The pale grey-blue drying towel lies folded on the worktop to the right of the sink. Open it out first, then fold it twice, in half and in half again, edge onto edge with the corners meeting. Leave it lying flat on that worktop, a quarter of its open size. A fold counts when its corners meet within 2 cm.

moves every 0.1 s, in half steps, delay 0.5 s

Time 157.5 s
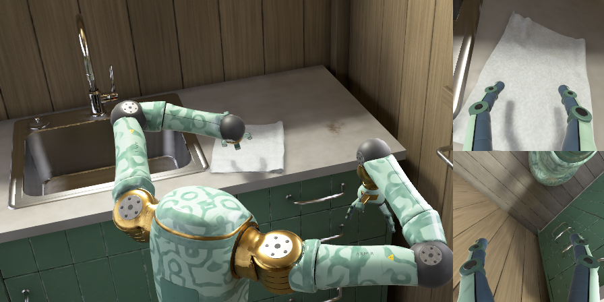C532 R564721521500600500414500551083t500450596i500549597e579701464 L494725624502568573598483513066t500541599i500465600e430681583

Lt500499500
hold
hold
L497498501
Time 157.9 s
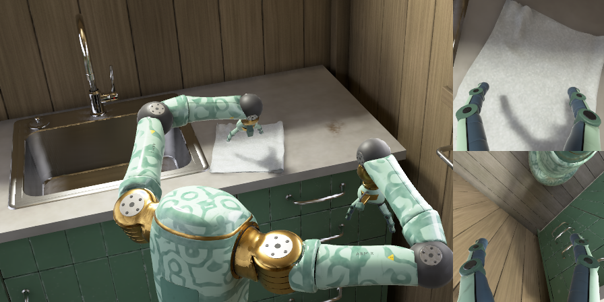C532 R564721521500600500414500551083t500450596i500549597e579701464 L500729636486584552596499527083t500548596i500453597e450686585

hold
L497510498
L497530498
L497540498
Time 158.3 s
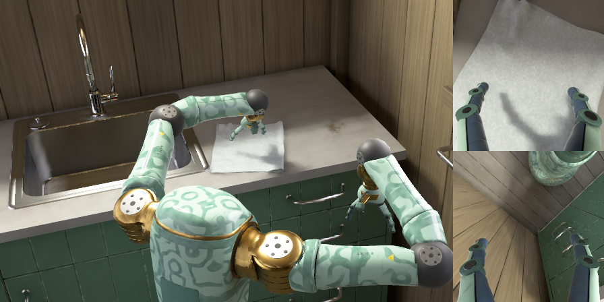C532 R564720521500600500414500551083t500450596i500549597e579701464 L501729637484585550596501528083t500547596i500453597e452687585

L497534498498500499500
L497520498
L498510499
hold
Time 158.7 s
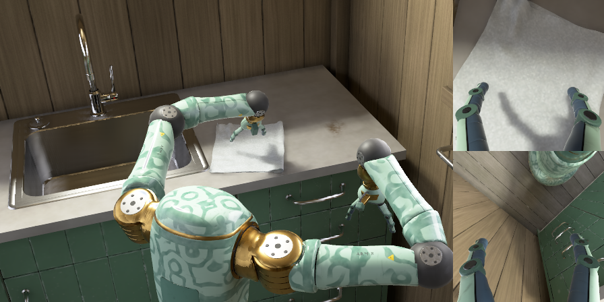C532 R564720521500600500414500551083t500450596i500549597e579701464 L501731637484585550596501528083t500547596i500453597e452687585

hold
hold
hold
L497502498
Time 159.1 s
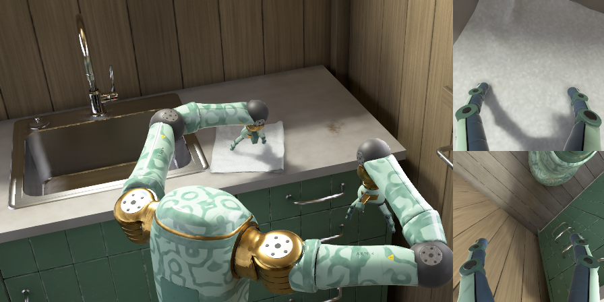C532 R564720521500600500414500551083t500450596i500549597e579701464 L501737637485585550596501528083t500547596i500453597e452690586

hold
L506502502499504502500
L527502506499516502500
L539502510500526500500
L535502509500534500500
L524502507499538502500
L517502504499540502500
L512502503500540500500t500500501
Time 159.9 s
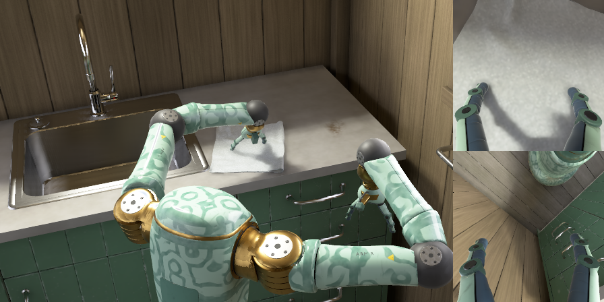C532 R564720521500600500414500551083t500450596i500549597e579701464 L502737638486585550596501527083t500548596i500452597e453691586

L509502501500540500500
L507502500499540502500i500501500
L506502499499538502500
L505502496500538500500
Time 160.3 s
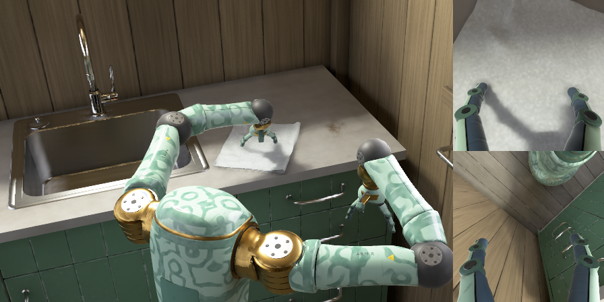C532 R564721521500600500414500551083t500450596i500549597e579701464 L509737640497586552600501504083t500548596i500452597e456692586

L505504496500540500500
L504502498502540501500t500499500
L503502495501540503500
L503502492499540502500i500500501
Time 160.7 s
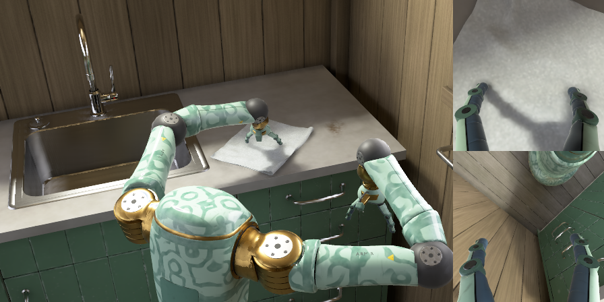C532 R564720521500600500414500551083t500450596i500549597e579701464 L512737640512586550597500476083t500548597i500453597e452693587

L502502494500540500500t500499500
L502502494500540500500
L502502494500540500500t500499500
L500502493500540500500
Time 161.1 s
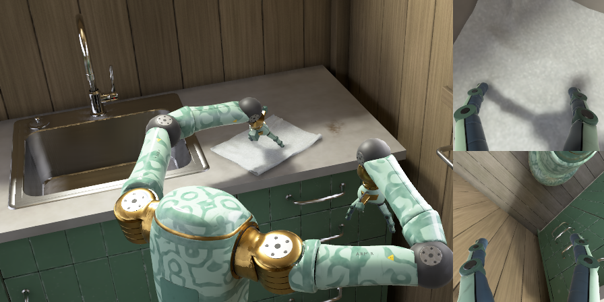C532 R564720521500600500414500551083t500450596i500549597e579701464 L514737640526585545586500450083t500548597i500453596e448695588

L500502493500538500500
L500502493499540502500i500502500
L499502494499540502500i500503500
L499494494500532500500
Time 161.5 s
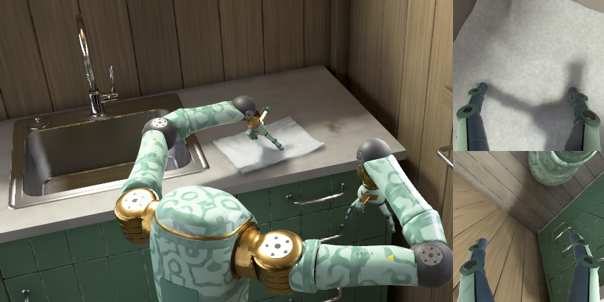C532 R564720521500600500414500551083t500450596i500549597e579701464 L515737639538586535569500427083t500548596i500452597e446698589

L498476496500518500500
L502462494502502497500
L505464489506486492500i500499500e488478499
L509474487509478487500t500501500e481476497
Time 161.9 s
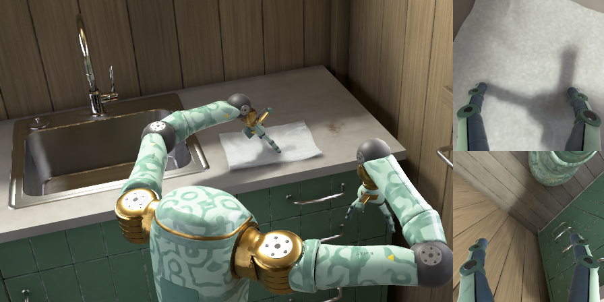C532 R564720521500600500414500551083t500450596i500549597e579701464 L516737638546586523545500411083t500547596i500452597e446700589

L512478486511476483500e479484498
L512480486511474483500e484488499
L513480485511472483500e488484497
L511480483511474483500
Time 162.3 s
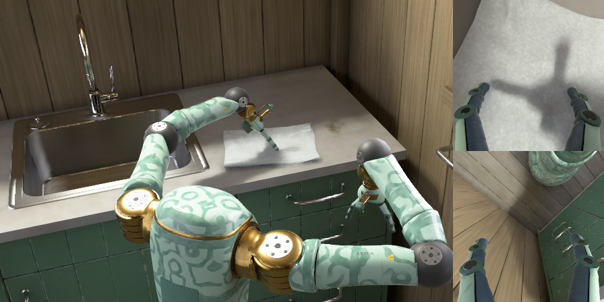C532 R564720521500600500414500551083t500450596i500549597e579701464 L517732637550585518534500406082t500547596i500454597e445698589

L513480485510474485500
L513480485508474484500
L513480485510474482500
L511484488509478487500
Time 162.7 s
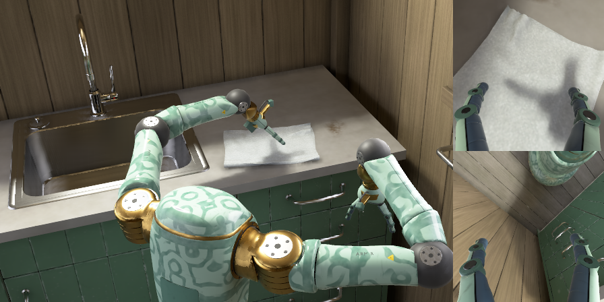C532 R564720521500600500414500551083t500450596i500549597e579701464 L520728634554577534551502414083t500548596i500453597e441694588

L504492493504488493500
L499496497
hold
hold
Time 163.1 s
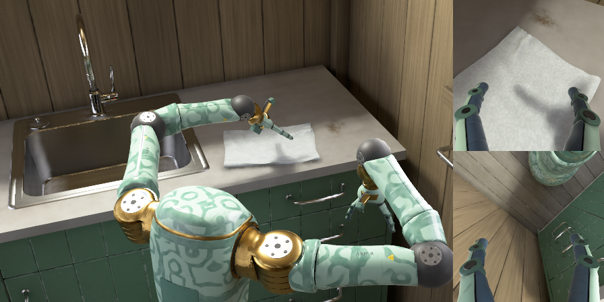C532 R564720521500600500414500551083t500450596i500549597e579701464 L523723632554567550567501426083t500548596i500453597e440691587

L509510516504512493500
L522522535508526488500
L527528542508532488500
L527526542508532488500
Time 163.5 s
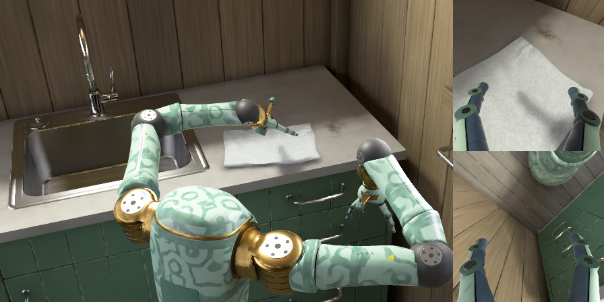C532 R564720521500600500414500551083t500450596i500549597e579701464 L524722631553563556572500431083t500548596i500453597e441690587

L527524542509530487500
L527522542509528487500
L526524540510526490500
L524526533507522493500
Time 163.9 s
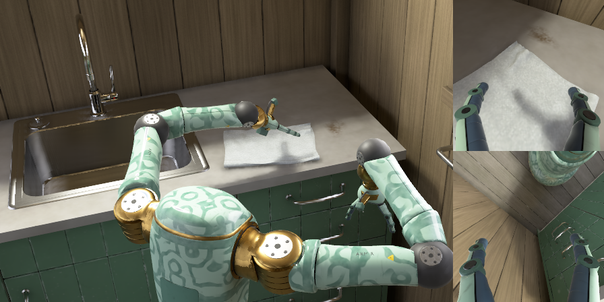C532 R564721521500600500414500551083t500450596i500549597e579701464 L529726637565558550561499421083t500548596i500453597e443696588

L517528521503514495500
L509526511
L502522504
L497518498
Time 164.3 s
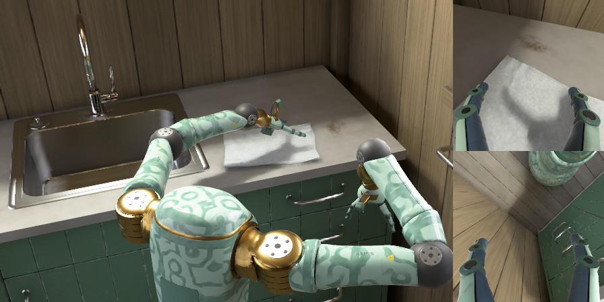C532 R564720521500600500414500551083t500450596i500549597e579701464 L534730645578550539546499411083t500548596i500453597e449705589

L496510495
hold
Lt500499500
hold
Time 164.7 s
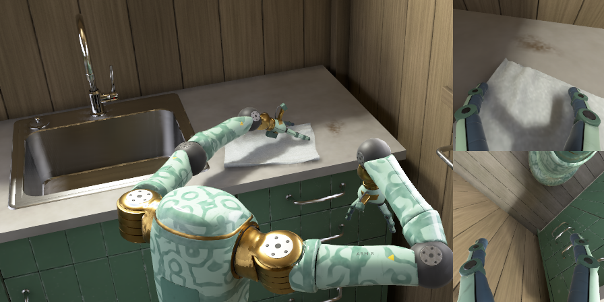C532 R564721521500600500414500551083t500450596i500549597e579701464 L538736650582546533538499407083t500548596i500453597e463714586

Lt500495500i500505500
L497502493t500494500
L497502491i500506500
L496502492t500494502i500507502
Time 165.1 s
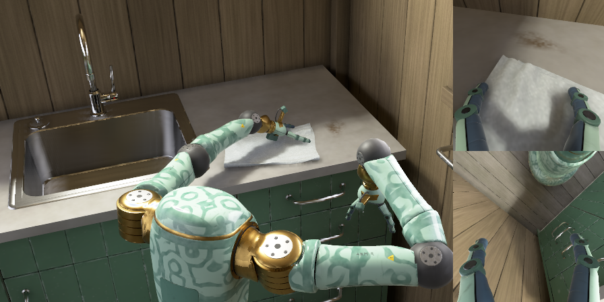C532 R564721521500600500414500551083t500450596i500549597e579701464 L539738650582546533538499407083t500548596i500453597e465715585

L497502493t500490502i500515502
L498502492t500485502i500521502
hold
Lt500489500
Li500506499
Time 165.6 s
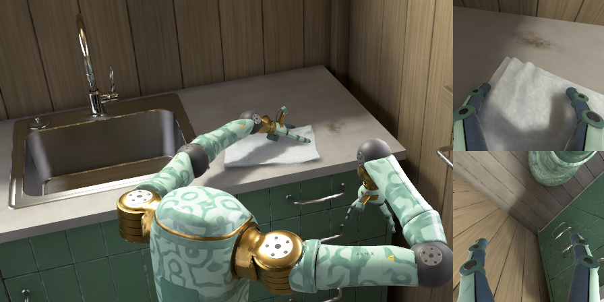C532 R564721521500600500414500551083t500450596i500549597e579701464 L539738649582546533538499407078t500545596i500456596e464715585

Lt500493499i500504498
Lt500494499
hold
Lt500495499
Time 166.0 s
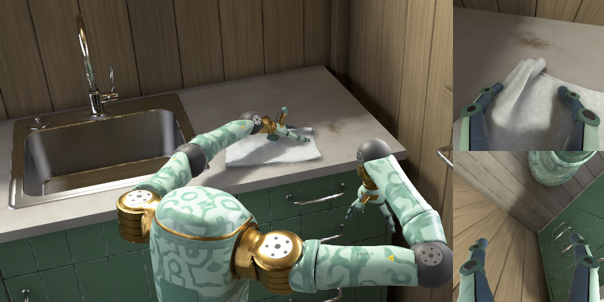C532 R564720521500600500414500551083t500450596i500549597e579701464 L539737648582546533538499407053t500535598i500471598e463715586

Lt500495500i500501500
hold
hold
hold
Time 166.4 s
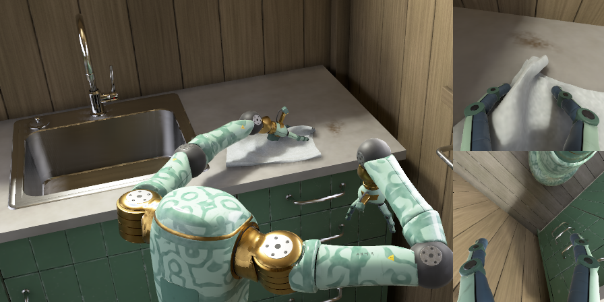C532 R564721521500600500414500551083t500450596i500549597e579701464 L539738648582546533538499407041t500529597i500477597e463715586

L494504498t500501501i500496501
L493504500t500510501i500487501
Lt500517500i500480500
L494504498t500517499i500480499
L494504498t500516498i500483498
Lt500511497i500487497
L495504497t500508497
L494502498
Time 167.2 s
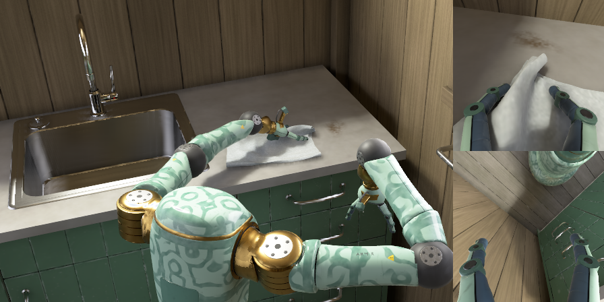C532 R564720521500600500414500551083t500450596i500549597e579701464 L539738649582546533538499407043t500528597i500474597e463715586

L494502498
Lt500501500i500499500
Lt500499501i500501501
Lt500496502i500504502
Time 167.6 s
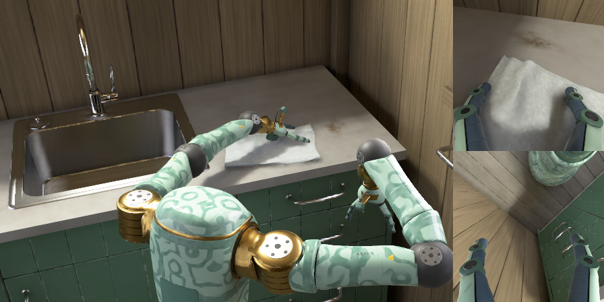C532 R564721521500600500414500551083t500450596i500549597e579701464 L539738649582546533538499407081t500546596i500454596e463715586

Lt500489504i500513504
Lt500484504i500521504
L495502497502500501500t500482503i500523503
L496502495503500502500t500486502i500518502
Lt500489501i500513500
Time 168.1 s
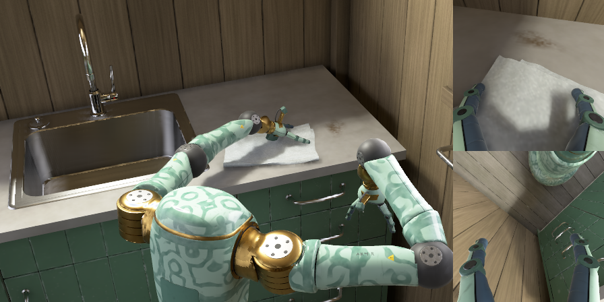C532 R564720521500600500414500551083t500450596i500549597e579701464 L538738650582546533538499407083t500550594i500450596e463715585

L496504495t500490500i500509499
L497504493t500492499i500505498
L497504493t500486497i500509496
L497504493t500488498i500505497
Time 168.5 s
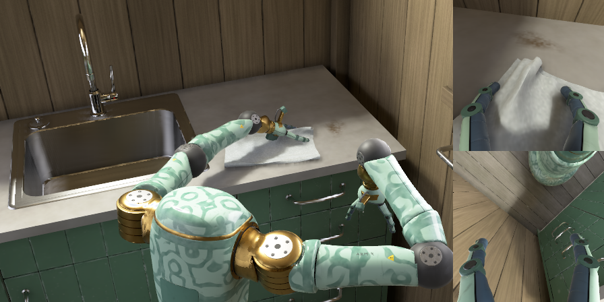C532 R564720520500600500414500551083t500450596i500549597e579701464 L538737649582546534538500407060t500538598i500467599e463715585

Lt500491499i500502499
Lt500493500i500501500
hold
hold
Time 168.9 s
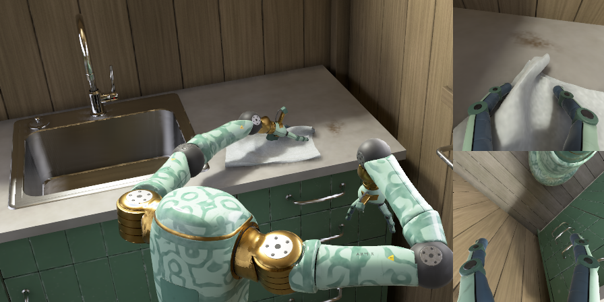C532 R564721521500600500414500551083t500450596i500549597e579701464 L539737648582546534538500407042t500531597i500478598e462715586

hold
hold
hold
Lt500501500i500497500
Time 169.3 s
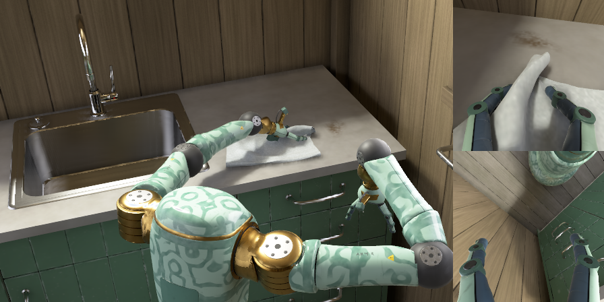C532 R564720521500600500414500551083t500450596i500549597e579701464 L539738648582546534538500407029t500522596i500482596e461715586

L496502495t500506500i500491501
Lt500510500i500487501
Lt500511500
Lt500511500i500492500
Lt500509500i500494499
Lt500507500
hold
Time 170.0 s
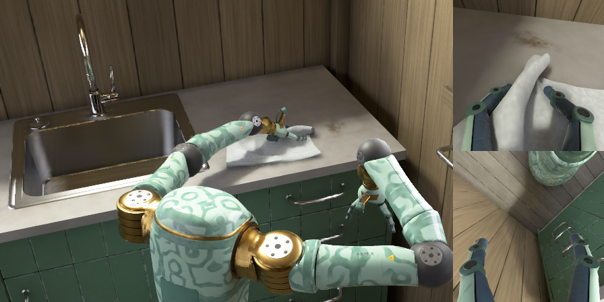C532 R564721521500600500414500551083t500450596i500549597e579701464 L539738648582546534538500407037t500523596i500476597e461715586

Lt500504500
L499502494t500503500i500501500
Lt500502500
L497502493t500496500i500507500
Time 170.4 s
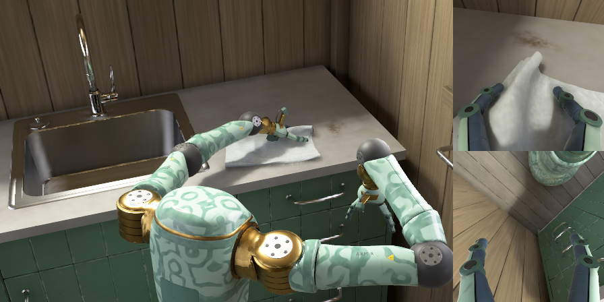C532 R564720521500600500414500551083t500450596i500549597e579701464 L539738648582546534538500407053t500532596i500468597e460715586

Lt500490500i500513500
Lt500485499i500519498
Li500515498
Lt500491499i500507499
L497502498t500492500i500504500
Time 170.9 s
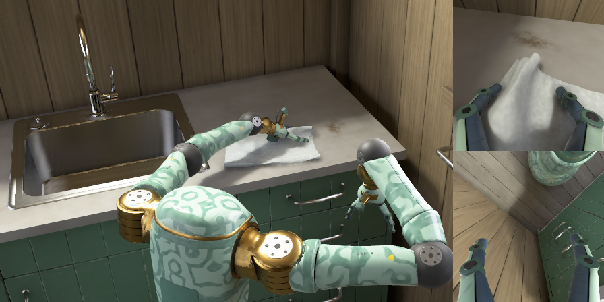C532 R564720521500600500414500551083t500450596i500549597e579701464 L539738648582546534538500407056t500534596i500467596e461715586

Lt500495500
Li500501500
Lt500497500
L497498498500500500500i500499501
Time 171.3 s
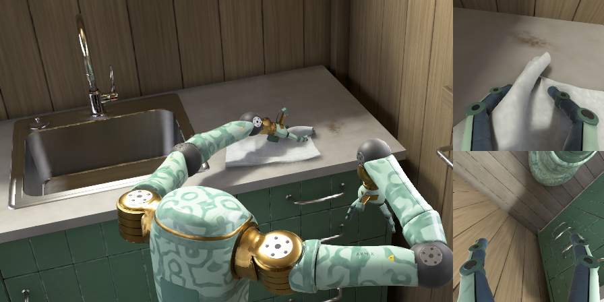C532 R564720521500600500414500551083t500450596i500549597e579701464 L539738647582546534538500407027t500522595i500484595e460715586

hold
Li500500501
Li500501500
L495498497500500500500t500498500
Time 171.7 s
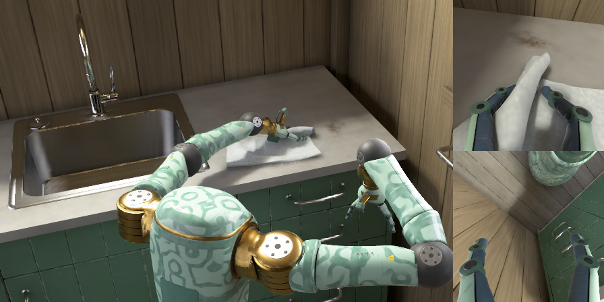C532 R564720521500600500414500551083t500450596i500549597e579701464 L539738647582546534538500407022t500519596i500486595e460715586

hold
L498498496i500501500
L498498496
Lt500499500i500502500
Lt500499500
Li500501500
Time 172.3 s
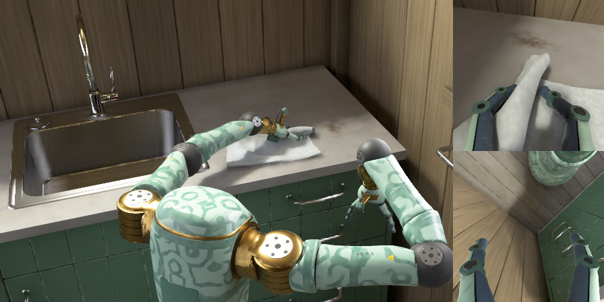C532 R564720521500600500414500551083t500450596i500549597e579701464 L539738647582546533538500407020t500516596i500485596e460715586

L495500497502500501500t500505501i500494501
L495502497t500514501i500485501
L495502497502500501500t500518501i500480501
Lt500518500i500484500
Lt500515499
Lt500512498
hold
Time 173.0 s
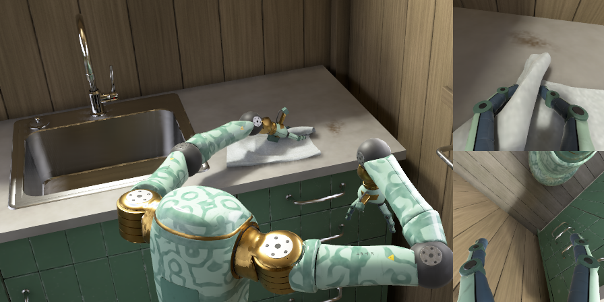C532 R564720521500600500414500551083t500450596i500549597e579701464 L539738647582546534538500407018t500516596i500486596e460715586

hold
Lt500503500i500499500
Lt500501501
Lt500499501
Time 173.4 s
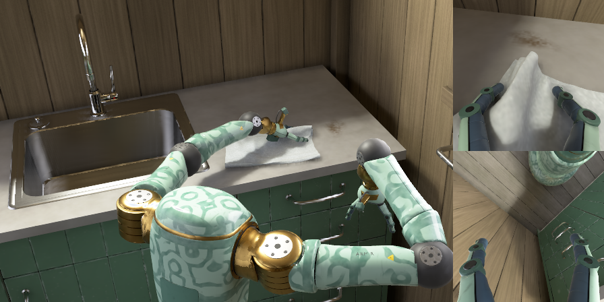C532 R564720521500600500414500551083t500450596i500549597e579701464 L539737648582546534538501407053t500532596i500468597e460715587

L498502496t500498501i500499500
Lt500496501i500503500
Lt500490501i500510500
Lt500485500i500518498
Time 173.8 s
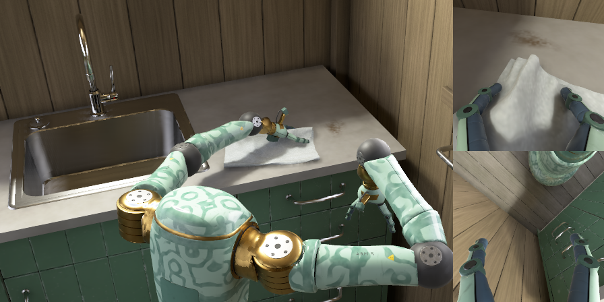C532 R564720521500600500414500551083t500450596i500549597e579701464 L539738647582546534538501407062t500539596i500467597e460715587

Lt500485500i500517498
Li500510498
Li500503500
Li500499501
L497502498t500495500i500501501
Li500500501
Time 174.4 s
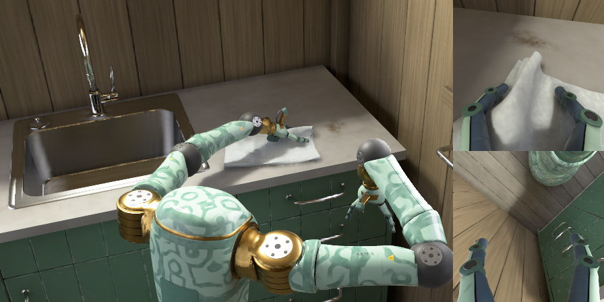C532 R564720521500600500414500551083t500450596i500549597e579701464 L539738647582546534538501407042t500531596i500478596e460715586

L496502499t500504502i500492502
Lt500517501i500478502
L496504499t500522500i500472500
Lt500522498i500476498
L497504498t500517496i500483496
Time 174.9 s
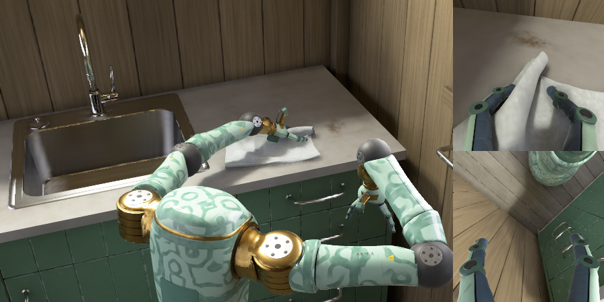C532 R564721521500600500414500551083t500450596i500549597e579701464 L539738647582546534538501407030t500524596i500483596e460715586

Lt500512496i500489497
L496502499i500492498
L496502499
L496502499i500502500
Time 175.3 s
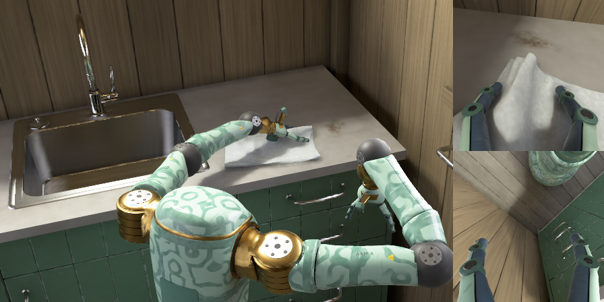C532 R564720521500600500414500551083t500450596i500549597e579701464 L539737648582546534538501407071t500541598i500459598e460715586

Lt500499500i500505501
L496502499t500494503i500506503
Lt500486504i500512504
Lt500481505i500519505
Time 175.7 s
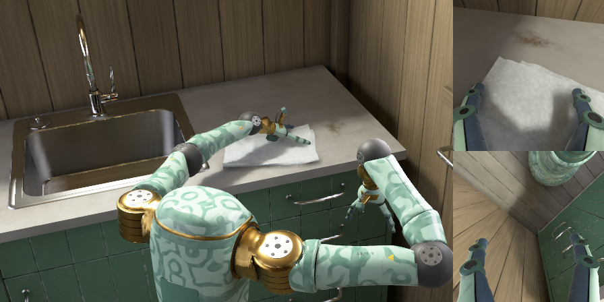C532 R564721521500600500414500551083t500450596i500549597e579701464 L538738648582546534538501407083t500552594i500448595e461715586

Lt500481504i500520504
Lt500487502
Lt500494501i500505500
Lt500499500i500497499
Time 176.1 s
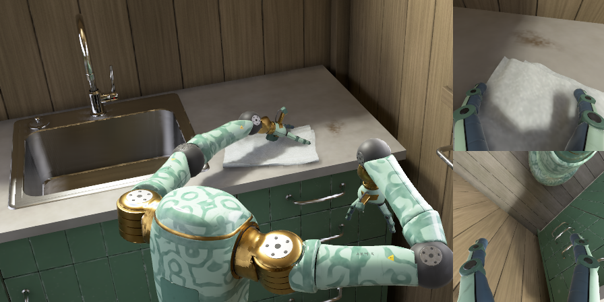C532 R564720521500600500414500551083t500450596i500549597e579701464 L538738649582546534538501407083t500552594i500452597e462715586

Lt500501499i500494498
L495500497i500493498
L493486496501498503500t500500499i500495498
L491468492498494506500t500499499i500497498
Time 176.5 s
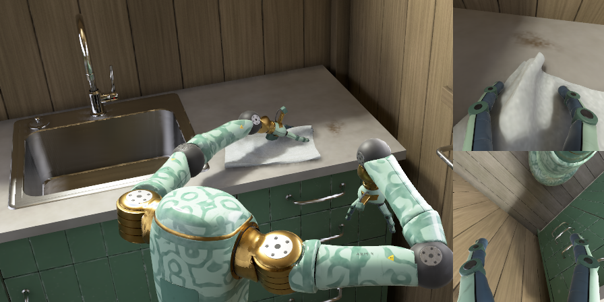C532 R564720520500600500414500551083t500450596i500549597e579701464 L538737649582546534538501407057t500537598i500469601e462715586

L484454484495490511500t500502499i500496498
L481458482491488513500t500508500i500491499
L486476488493492510500i500491499
hold
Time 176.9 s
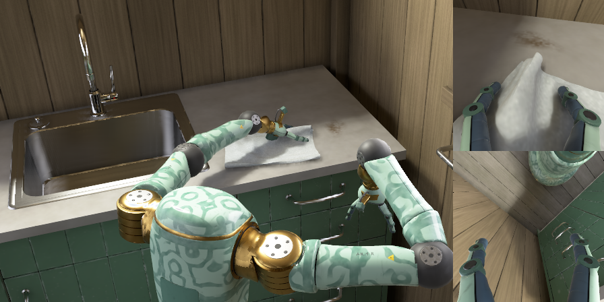C532 R564721521500600500414500551083t500450596i500549597e579701464 L538737649582547534538501407062t500537597i500464599e462715586

Lt500504499
L493498496t500499500i500504500
L472496488498496503500t500490500i500512500
L449496480496494507500t500487500
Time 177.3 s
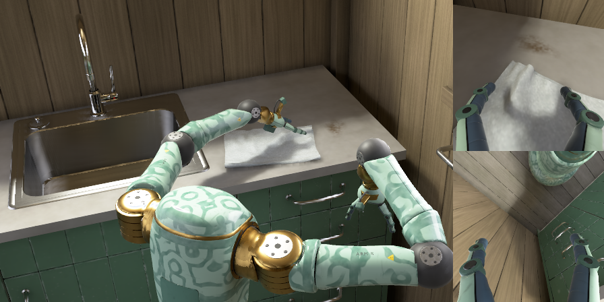C532 R564720521500600500414500551083t500450596i500549597e579701464 L535730647575554537544500410073t500542597i500458597e456707588

L436496473494492508500t500491500i500505500
L433498474494492508500i500506501
L433498474495492511500t500504500i500503500
L436498473495492511500t500502500
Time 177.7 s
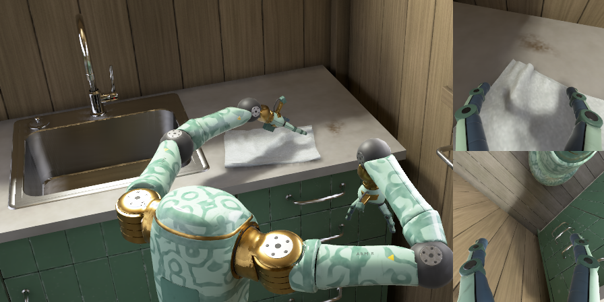C532 R564721521500600500414500551083t500450596i500549597e579701464 L535730646574556537545500411078t500545597i500456597e456706588

L439502476494494508500t500499499
L442506478494494508500t500498500
L449512480496494507500t500494500i500508499
L455520481497496505500t500498500i500500499
